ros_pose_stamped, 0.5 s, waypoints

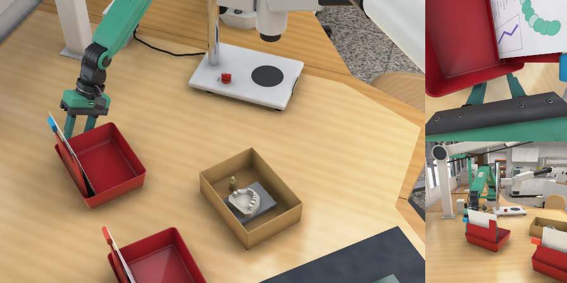R 698 -207 927, 51 -15 -85, 71 -48 51, 44. Camera 1513 496 2024, -62 -25 -74, -36 93 -1
pose: {position: {x: 0.6976, y: -0.2067, z: 0.9271}, orientation: {x: 0.838, y: 0.470, z: 0.193, w: 0.198}}
gripper: {position: 0.0441}

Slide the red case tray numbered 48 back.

pose: {position: {x: 0.7338, y: -0.1597, z: 0.9366}, orientation: {x: 0.888, y: 0.333, z: 0.265, w: 0.173}}
gripper: {position: 0.0686}
